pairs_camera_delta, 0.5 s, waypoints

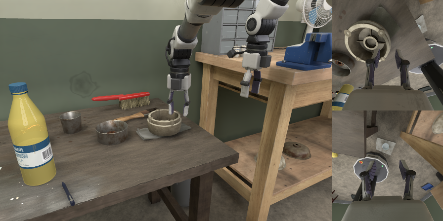R 292 -66 768, 0 93 37, 75 -24 62, 60. L 44 1 797, 0 93 38, 95 12 -29, 41. Camera 386, 0 -93 -37

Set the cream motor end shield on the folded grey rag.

R: position x=+0 y=+0 z=+0 rotation rx=+0.1 ry=+0.0 rz=+0.0 | L: position x=-15 y=-39 z=-81 rotation rx=-0.5 ry=+0.2 rz=-0.2 grip=+20
